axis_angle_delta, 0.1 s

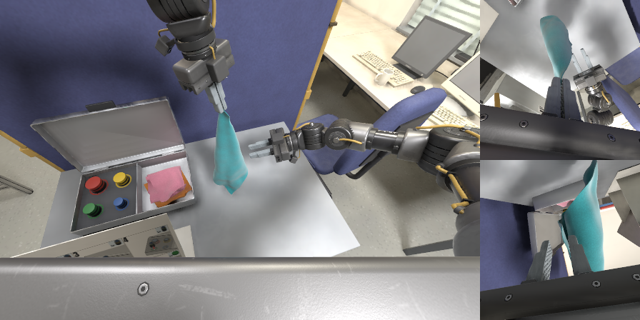R 507 -46 154, -5 95 -31, -100 -5 0, 26. L 463 46 391, -3 -20 -98, 78 -62 11, 2. Base. Head 0 56. Camera 121 0 673, 56 0 -83, 0 -100 0

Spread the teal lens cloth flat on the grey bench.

right position: 0.2 1.9 -0.7; rotation: 0.06 0.01 1.00 3.5
left position: 0.0 0.0 0.0; rotation: -0.29 0.14 -0.95 0.1; gripper: 0.0
base: 0.0 0.0 0.0
